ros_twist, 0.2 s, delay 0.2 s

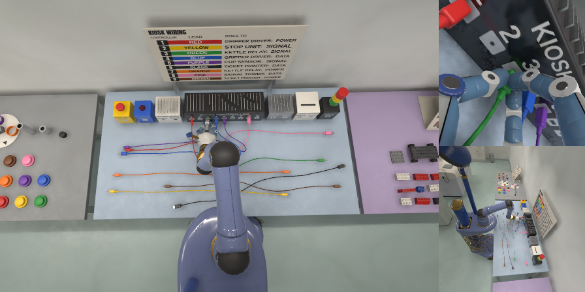R 629 89 54, 92 -4 -38, 14 -89 43, 3, tips 0 -12 144, 3 1 141, -10 8 145. Base. Camera 189 39 1264, 26 0 -97, -3 -100 0

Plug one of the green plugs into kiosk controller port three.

twist: {linear: {x: 0.004, y: 0.000, z: 0.001}, angular: {x: 0.00, y: 0.00, z: 0.00}}
gripper: {position: 0.009}
thumb: {thumb_x: 0.005, thumb_y: -0.012, thumb_z: 0.012}
index: {index_x: -0.037, index_y: -0.019, index_z: -0.038}
middle: {middle_x: 0.014, middle_y: 0.030, middle_z: 0.009}
cmd_vel: {linear: {x: 0.000, y: 0.000}, angular: {z: 0.00}}
